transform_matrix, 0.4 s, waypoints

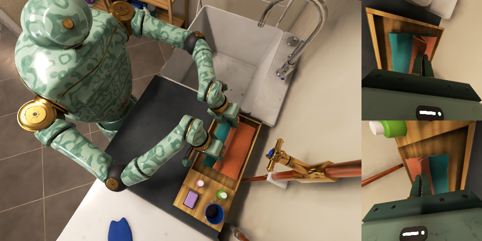R 690 -78 66, 61 -3 -79, -79 1 -61, 4. L 695 71 68, 62 -1 -79, 78 -2 62, 4. Base. Camera 622 -226 745, -18 30 -94, 90 44 -3
right matrix: -0.026 -0.791 0.611 0.690 -1.000 0.012 -0.027 -0.078 0.014 -0.612 -0.791 0.066; gripper: 0.004
left matrix: 0.024 0.785 0.619 0.695 1.000 -0.025 -0.007 0.071 0.010 0.619 -0.785 0.068; gripper: 0.004
base: 0.000 0.000 0.000

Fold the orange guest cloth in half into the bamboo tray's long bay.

right matrix: -0.026 -0.750 0.661 0.658 -0.999 0.007 -0.031 -0.077 0.018 -0.662 -0.749 0.038
left matrix: 0.024 0.746 0.665 0.663 1.000 -0.025 -0.008 0.072 0.011 0.665 -0.747 0.040
